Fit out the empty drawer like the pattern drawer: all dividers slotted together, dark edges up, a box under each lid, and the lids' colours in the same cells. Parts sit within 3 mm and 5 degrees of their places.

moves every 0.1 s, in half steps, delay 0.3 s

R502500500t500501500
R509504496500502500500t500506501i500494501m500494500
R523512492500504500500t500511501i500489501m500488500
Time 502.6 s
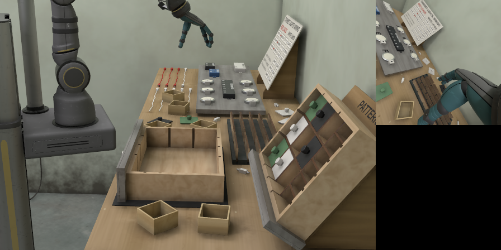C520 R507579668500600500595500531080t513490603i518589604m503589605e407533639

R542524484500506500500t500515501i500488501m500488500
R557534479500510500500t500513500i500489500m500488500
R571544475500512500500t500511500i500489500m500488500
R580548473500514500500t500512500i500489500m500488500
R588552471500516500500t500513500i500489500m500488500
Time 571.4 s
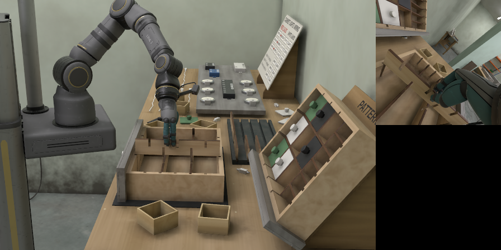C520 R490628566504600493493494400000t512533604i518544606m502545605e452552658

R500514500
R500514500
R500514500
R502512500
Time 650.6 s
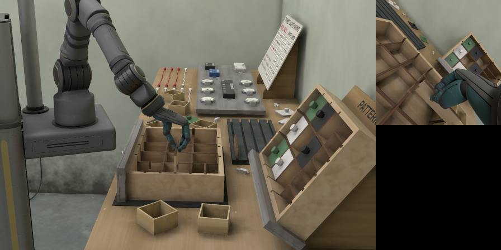C520 R494627557507600497600493496000t513533604i517544605m504545605e426543611

R502512502
R500514502
R500514502
R500514502
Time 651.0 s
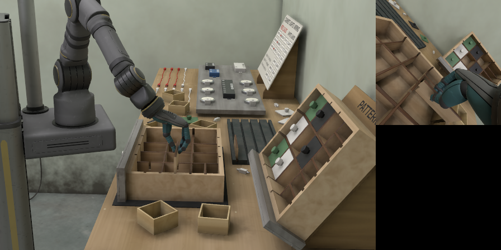C520 R494629556507600497600493496000t513533604i517544605m504545605e427543611

R502514500
R502514500
R500514500
R500514502
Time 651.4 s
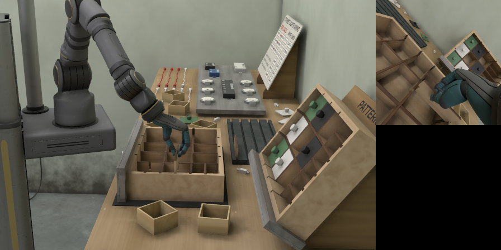C520 R494631557507600497600493496000t513533604i517544605m504545605e427544610

R500514502
R500514500
R500514500
R500514500
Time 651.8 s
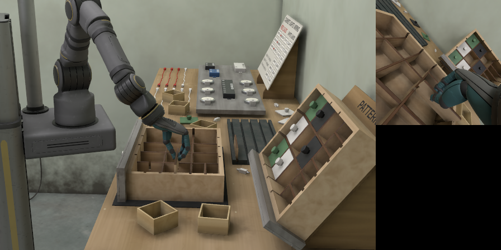C520 R494634557507600497600493496000t513533604i517544605m504545605e427544608

R500514502
R500510502
R502506502
hold
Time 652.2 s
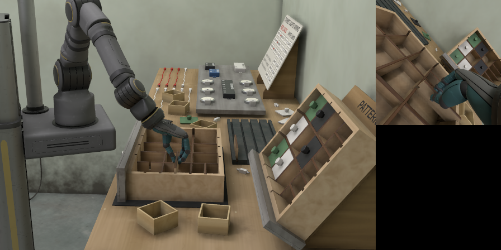C520 R494636557507600497600493496000t513533604i517544605m504545605e428545607

hold
R500500500
hold
hold
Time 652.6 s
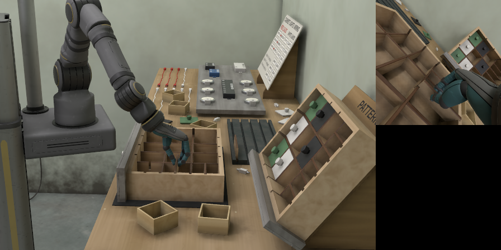C520 R494638557507600497600493496000t513533604i517544605m504545605e428546607

hold
R502502500
hold
R502504500
R500504500
R500504500
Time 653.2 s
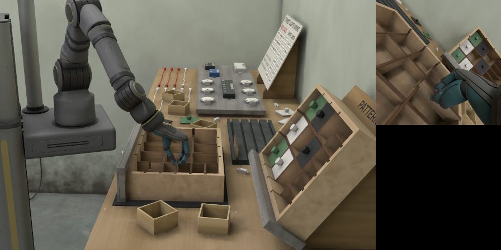C520 R494638556507600497600493496000t513533604i517544605m504545605e428546606

hold
hold
Rt506536478i498475484
hold
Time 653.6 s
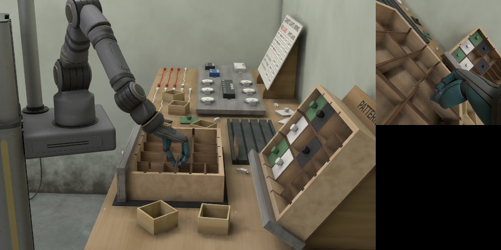C520 R494639556507600497600493496000t513533604i517544605m504545605e428546606

R500502502
hold
R500502502
R500502502
R502504500
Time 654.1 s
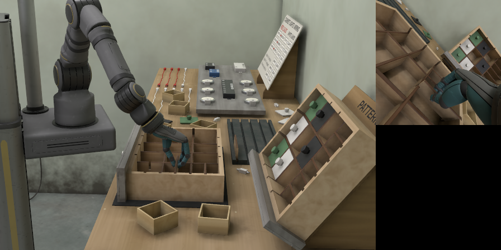C520 R494639556507600497600493496000t513532604i518544605m504545605e428546606

R502506500
hold
hold
hold
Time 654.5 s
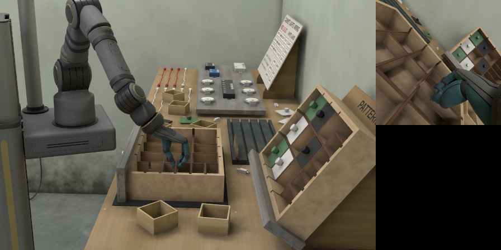C520 R494640556507600497600493496000t513532604i518544605m504545605e428546606

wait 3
R500500502
R500504502
R500506502
R502510502
R502510502
R502512502e508504499
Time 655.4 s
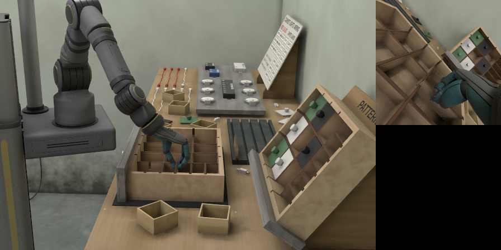C520 R494640556507600497600493496000t513532604i518544605m504545605e428547605

R500512500
R500510500
R500508500
R500506500
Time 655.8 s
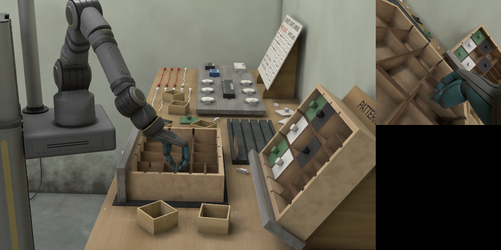C520 R494642557507600497600493496000t513532604i518544605m504545605e429547604

R500506502
hold
hold
hold
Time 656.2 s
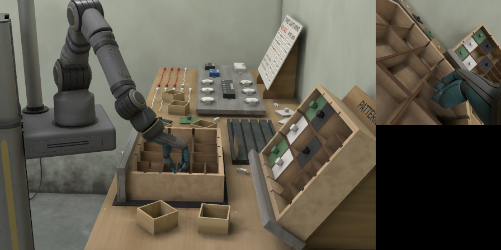C520 R494644557507600497600493496000t513532604i518544605m504545605e429548604

R502502500
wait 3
Rt503522490i499486493m500491495
Rt500502500i500499500m500499500
Rt500499500i501501500m500501500
R500502500t501499500i502501500m500502500
Rt500499499i501502499m500502499
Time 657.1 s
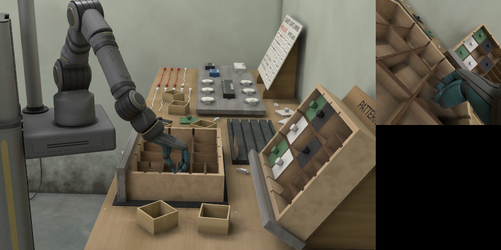C520 R494644557507600497600493496000t513532604i517544605m504545605e429548604

Rt500498500i500502500m500502500
Rt500494500i500507500m500507500
Rt500495500m500506500
Rt500497500
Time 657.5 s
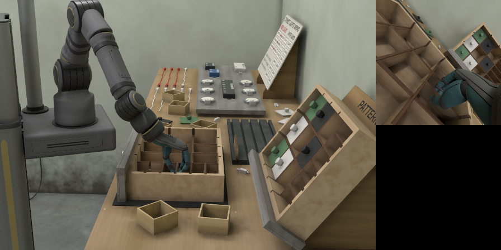C520 R494645556507600497600493496004t513530604i518546605m504547605e429548604

hold
hold
hold
R502484502
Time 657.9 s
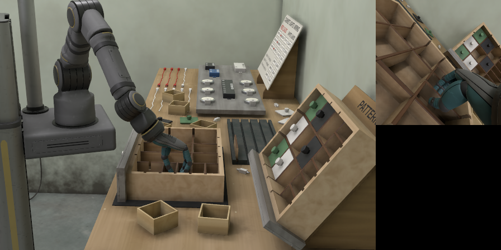C520 R494645557507600497600493496015t512525604i518553605m504553605e429548604

R502468502
R500446502
R503434504
R514430520
R527438538500500502500
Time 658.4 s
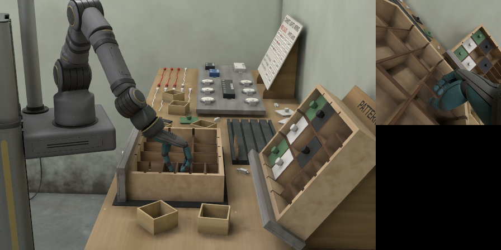C520 R494641557507600497600493496016t513525604i518553605m504553605e429547605

R544460559
R554480571501500504500
R561496578
R562502582
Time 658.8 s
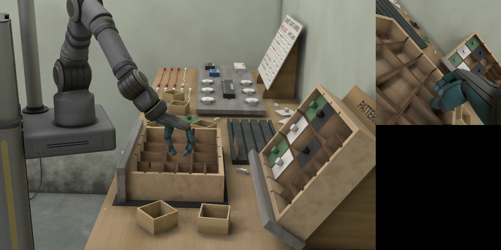C520 R497630560507600497600493496016t513525604i518553605m504553605e428543611

R562502580502500502500
R560500580503500504500
R560500580
R560500582
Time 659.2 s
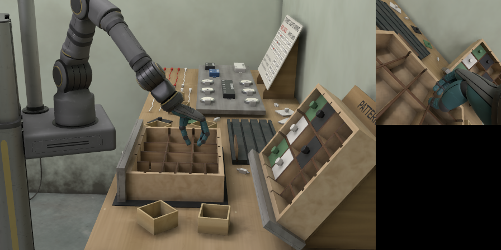C520 R507629573505600497600495496016t513525604i518553605m504553605e430541617

R560500580500500502500
R560500582
R560500580501500504500
R558500581
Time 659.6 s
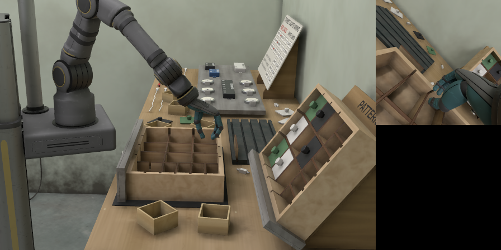C520 R517629587503600499600496496016t513525604i518553605m504553605e433541621

R558500581503500504500
R560502582
R560504582
R558510579500498502500
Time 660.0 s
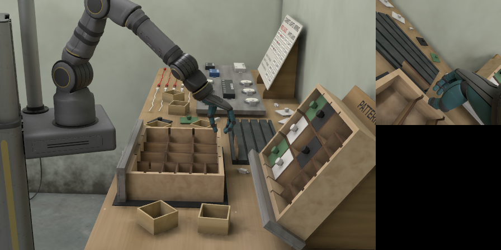C520 R527630601501600499600499496016t513525604i518553605m504553605e438542626

R544530561
R530548539
R516556519
R507550507
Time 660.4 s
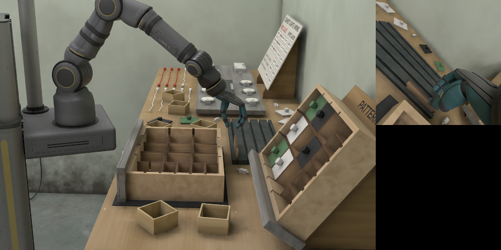C520 R537631615500600500600500496016t513525604i518553605m504553605e445544632

R500542502
R498534498
R500528500
R500522500
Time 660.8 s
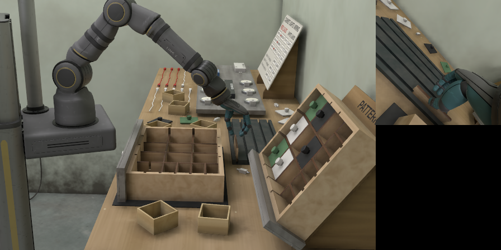C520 R539640619499600500600501497016t513525604i518553605m504553605e450548633

R502516500
R500512500
hold
hold
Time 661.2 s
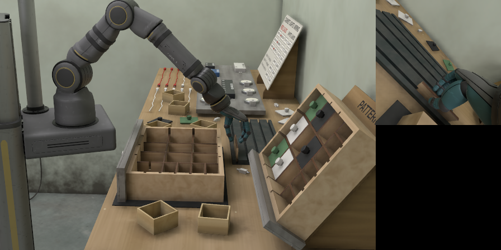C520 R539644619500600500600500497016t513525604i518553605m504553605e452550631

hold
Rt500502500i500498500m500498500
Rt500504500i500496500m500495500
Rt500504500
Rt500504500i500496500m500495500
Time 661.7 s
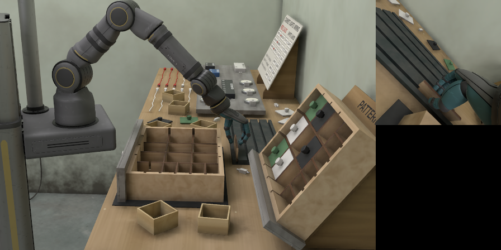C520 R539646619500600500600500497016t513525604i518553605m504553605e453551630

Rt500504500i500496500m500495500
Ri500496500m500495500
Rt500504500i500496500m500495500
Rt500499500i500495500m500501500
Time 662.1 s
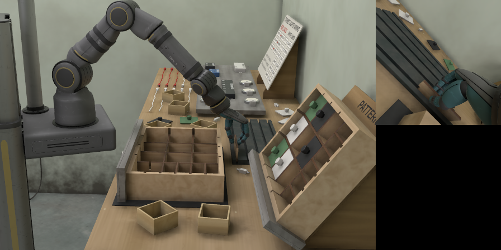C520 R539646619500600500600500497007t513529604i518549605m504548605e453551630

Rt500501499i500497500m500499499
Rt502517494i499491496m500494497
Rt504532484i498482490m500488494
Rt506540474i497476484m501485492
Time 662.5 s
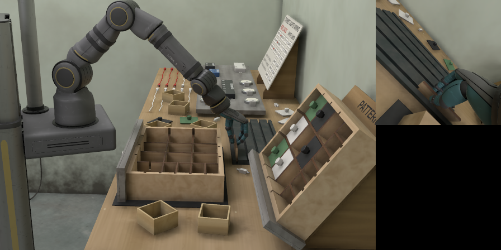C520 R539645619500600500600500497004t513529605i518545606m504546606e453551630

Rt506538475m502485491
Rt507538475i498475484
R500496500m502484491
R500486500
